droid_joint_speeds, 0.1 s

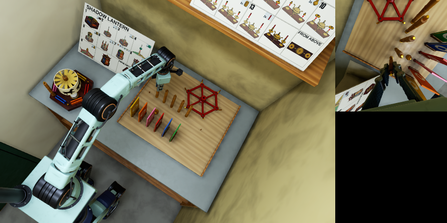R joints -2 55 -16 55 14 72 33, 680 -57 151, -1 0 -100, -70 -71 0, 15. Torso joints 375. Base. Camera 156 -275 1321, 34 9 -93, 53 -84 12

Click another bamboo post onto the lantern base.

[-0.12, -0.31, -0.02, -0.02, -0.06, 0.32, 0.04, 1.00, 0.000, 0.000, 0.000, 0.00]
